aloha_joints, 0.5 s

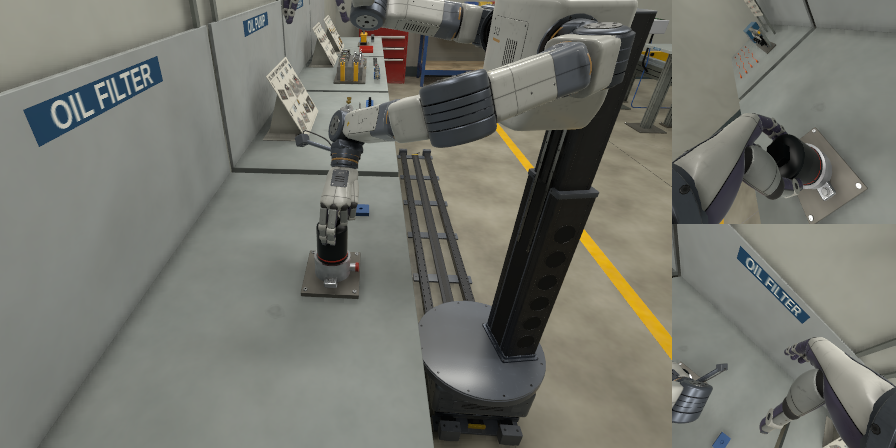R joints 97 9 -54 88 56 -115 62, 556 6 534, 0 0 -100, 100 0 0, 96, tips 15 -12 123, 21 106 124, 4 106 125, -13 107 122, -28 104 102. L joints 84 30 -109 96 60 -99 145, 545 206 131, 2 0 -100, -28 -96 0, 63, tips 15 -7 124, 24 -86 126, 6 -85 125, -10 -43 56, -22 -42 51. Torso joints 782. Base. Camera 599 944 618, -7 -84 -54, -100 9 -1
[1.466, 0.524, -1.904, 1.676, 1.039, -1.720, 2.537, 0.66, 0.015, -0.007, 0.124, 0.024, -0.086, 0.126, 0.006, -0.085, 0.125, -0.010, -0.043, 0.056, -0.022, -0.042, 0.051, 1.694, 0.150, -0.947, 1.531, 0.971, -2.011, 1.075, 1.00, 0.015, -0.012, 0.123, 0.021, 0.106, 0.124, 0.004, 0.106, 0.125, -0.013, 0.107, 0.122, -0.028, 0.104, 0.102, 0.782, 0.000, 0.000, 0.000]

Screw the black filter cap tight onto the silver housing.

[1.525, 0.630, -2.003, 1.838, 0.843, -1.494, 2.229, 0.50, 0.016, -0.026, 0.123, 0.023, -0.076, 0.125, 0.006, -0.076, 0.124, -0.010, -0.043, 0.056, -0.022, -0.042, 0.051, 1.691, 0.150, -0.949, 1.532, 0.969, -2.009, 1.076, 1.00, 0.015, -0.012, 0.123, 0.021, 0.106, 0.124, 0.004, 0.106, 0.125, -0.013, 0.107, 0.122, -0.028, 0.104, 0.102, 0.783, 0.000, 0.000, 0.000]
